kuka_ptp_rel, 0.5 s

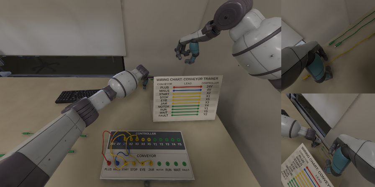R joints 92 50 -41 109 68 -86 18, 750 -234 354, 0 -1 -100, 89 46 0, 13, tips 24 35 134, 26 81 136, 9 55 93. L joints 87 10 -62 60 30 -61 41, 950 -42 0, -1 0 -100, -99 12 0, 11, tips 24 -36 133, 26 -81 135, 9 -54 93. Torso joints 414. Base. Head 0 45. Camera 225 0 629, 71 0 -71, 0 -100 0

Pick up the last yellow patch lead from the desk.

R: GRIP(13.0)
L: PTP_REL {A1 -0.01, A2 0.02, A3 0.00, A4 0.05, A5 -0.01, A6 -0.02, A7 0.02}
L: GRIP(1.5)
L: SET_thumb({thumb_x 0.1, thumb_y -4.5, thumb_z 0.1})
L: SET_index({index_x 1.0, index_y 8.4, index_z -0.1})
